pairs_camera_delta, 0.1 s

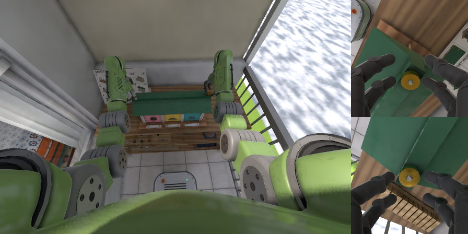R 249 -178 826, 0 50 86, -55 -72 42, 40, tips 19 -28 147, 18 28 147, -18 28 147, -18 -28 146. L -302 -135 802, 0 50 87, -57 -71 41, 40, tips 19 28 147, 18 -28 147, -18 -28 146, -18 28 147. Base. Camera 893, 0 -50 -87

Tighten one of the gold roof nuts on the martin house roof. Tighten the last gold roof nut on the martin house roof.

R: position x=+0 y=+0 z=+0 grip=+1 thumb thumb_x=+0 thumb_y=+0 thumb_z=+0 index index_x=+0 index_y=+0 index_z=+0 middle middle_x=+0 middle_y=+0 middle_z=+0 ring ring_x=+0 ring_y=+0 ring_z=+0 | L: position x=+0 y=-2 z=+0 rotation rx=-0.1 ry=+0.0 rz=+0.1 grip=+1 thumb thumb_x=+0 thumb_y=+0 thumb_z=+0 index index_x=+0 index_y=+0 index_z=+0 middle middle_x=+0 middle_y=+0 middle_z=+0 ring ring_x=+0 ring_y=+0 ring_z=+0 | base forward=+0 left=+0 turn_left=+0.0
